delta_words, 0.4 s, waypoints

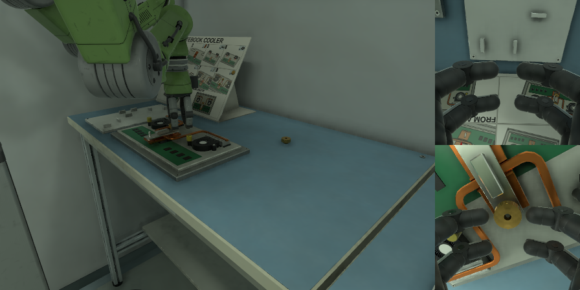R -104 246 712, 0 100 -5, -24 5 97, 32, tips 18 -24 131, 18 24 130, -18 24 130, -18 -24 131. L -186 178 1027, 0 100 0, -66 0 75, 15, tips 18 15 130, 18 -16 131, -18 -15 130, -18 15 130. Base. Camera 283, 0 39 92, 100 1 0

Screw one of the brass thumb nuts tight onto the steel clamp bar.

R left 11 away 13 tipaway 4 ccw 53 tipleft 3t500500500i500500500m500500500r500500500 L right 0 tipaway 0 open 1t500500500i500500500m500499500r500500500 B500500500
